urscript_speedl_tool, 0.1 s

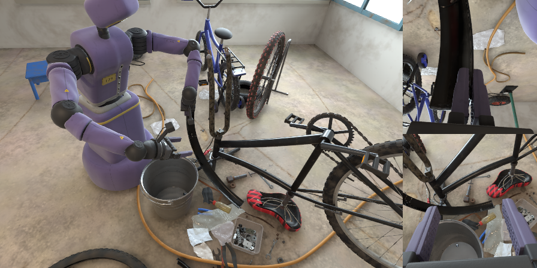R -45 577 553, 77 38 51, 55 1 -83, 68. L -49 705 909, -9 92 39, -100 -7 -7, 3. Camera 1158, 2 68 73, 100 -3 0

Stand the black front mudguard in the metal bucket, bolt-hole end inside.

speedl(in_tool([0.000, 0.000, 0.000, 0.00, 0.00, 0.00]), a=5) # right
rq_move(0) # right
speedl(in_tool([0.000, 0.000, 0.000, 0.00, 0.00, 0.00]), a=5) # left
rq_move(255) # left
